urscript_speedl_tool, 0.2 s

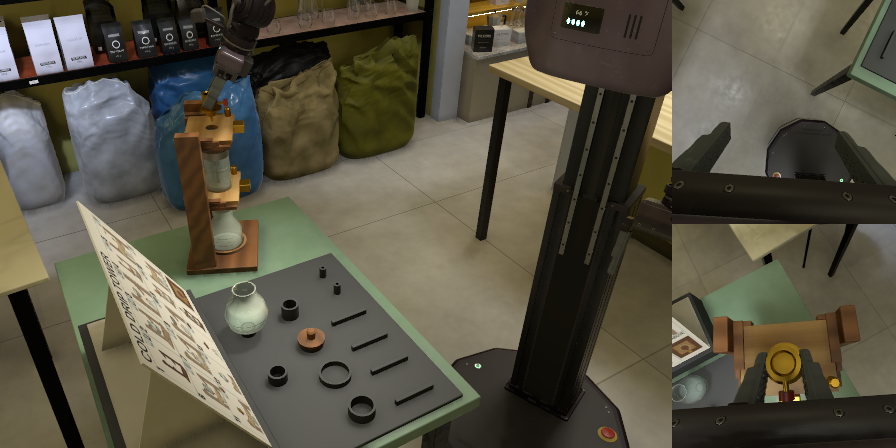R -261 490 1194, -49 87 -5, -10 1 100, 32. L 494 611 745, -22 94 -26, -77 -1 64, 110. Base. Camera 866, 0 56 83, 100 0 0

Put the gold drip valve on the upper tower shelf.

speedl(in_tool([0.000, 0.005, 0.003, 0.00, 0.00, 0.00]), a=5) # right
rq_move(255) # right
speedl(in_tool([0.000, 0.000, 0.000, 0.00, 0.00, 0.00]), a=5) # left
rq_move(0) # left
set_base([0.000, 0.000, 0.00])
